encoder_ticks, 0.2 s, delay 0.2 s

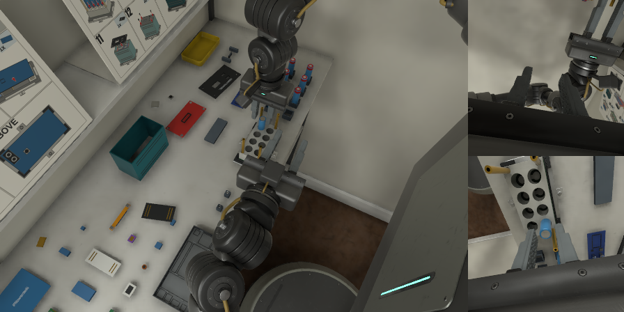R joints 97 35 -123 116 -61 -6 -109, 447 -255 942, 0 1 -100, 99 13 0, 27. L joints 13 11 -46 122 -38 -16 34, 330 -141 1069, 13 -99 0, 99 13 0, 40. Torso joints 829. Base. Camera 239 205 1585, 27 -43 -86, -83 -56 2
3156,2445,653,3371,1350,1976,805,27,2198,2171,1525,3436,1613,1861,2434,40,829,0,0,2048

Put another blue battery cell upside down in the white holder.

3208,2482,665,3392,1321,2020,791,31,2199,2171,1525,3435,1613,1860,2434,40,829,0,0,2048
